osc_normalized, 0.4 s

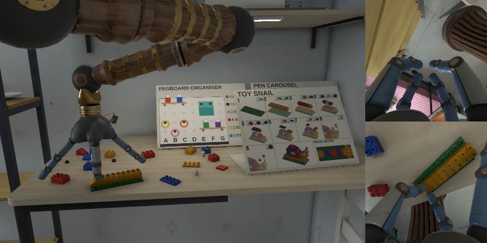R 466 -97 47, 0 0 -100, -84 -54 0, 8, tips 0 -14 179, 144 0 159, 0 13 178, -146 0 157. L 386 428 295, 0 0 -100, 0 -100 0, 30, tips 0 25 178, 25 0 178, 0 -25 178, -25 0 178. Camera -227 -487 374, 96 17 -23, 17 -99 -2

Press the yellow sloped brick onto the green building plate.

[-0.001, -0.003, -0.066, 0.000, 0.000, 0.000, 1.00, 0.000, 0.005, -0.002, -0.007, 0.000, 0.010, 0.000, -0.004, -0.001, 0.007, 0.003, 0.002, -0.005, -0.001, 0.002, 0.000, 0.000, 0.000, 0.69, 0.000, 0.000, 0.000, 0.000, 0.000, 0.000, 0.000, 0.000, 0.000, 0.000, 0.000, 0.000]
